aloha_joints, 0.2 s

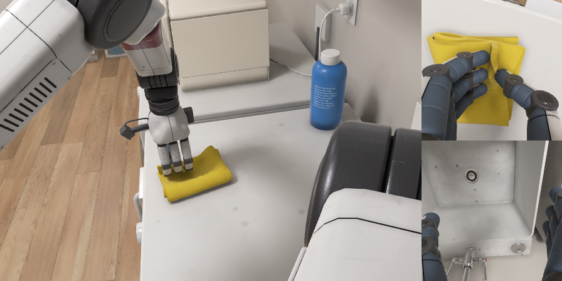R joints 145 3 55 86 142 72 149, 507 23 547, 0 0 -100, 0 100 0, 126, tips 0 -75 145, 23 74 147, 0 74 147, -23 74 147. L joints 134 22 -53 95 -133 44 13, 377 637 341, 0 2 -100, -18 98 2, 7, tips 0 13 145, 23 -12 146, 0 -12 147, -23 -11 146. Torso joints 186. Camera 430 -74 901, 3 81 -58, 99 -11 -9
[2.332, 0.388, -0.933, 1.665, -2.322, 0.759, 0.226, 0.05, 0.000, 0.013, 0.145, 0.023, -0.012, 0.146, 0.000, -0.012, 0.147, -0.023, -0.011, 0.146, 2.522, 0.047, 0.961, 1.505, 2.483, 1.249, 2.599, 1.00, 0.000, -0.075, 0.145, 0.023, 0.074, 0.147, 0.000, 0.074, 0.147, -0.023, 0.074, 0.147, 0.186]

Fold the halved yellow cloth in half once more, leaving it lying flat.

[2.353, 0.378, -0.945, 1.669, -2.343, 0.773, 0.241, 0.00, 0.000, 0.003, 0.141, 0.023, -0.008, 0.145, 0.000, -0.007, 0.145, -0.023, -0.008, 0.145, 2.524, 0.047, 0.962, 1.505, 2.483, 1.250, 2.600, 1.00, 0.000, -0.075, 0.145, 0.023, 0.074, 0.147, 0.000, 0.074, 0.147, -0.023, 0.074, 0.147, 0.186]
